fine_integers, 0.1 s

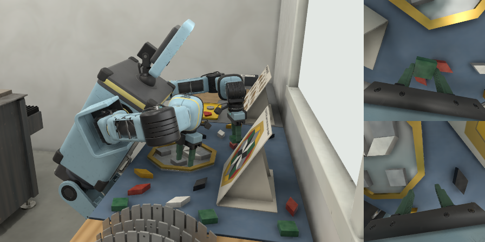R 327 -159 914, -8 1 -100, 81 -59 -7, 53. L 508 97 928, 9 3 -100, -34 94 0, 48. Base. Camera 534 -1294 1464, -18 93 -32, 98 19 1
32656,-15923,91387,-27534,-14035,1048,5283,50764,9707,92841,-5190,30057,180,4824,0,0,0

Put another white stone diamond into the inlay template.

33199,-21005,91383,-27414,-14679,739,5283,46757,8964,92879,-3874,30336,180,3838,-2,-1,-1
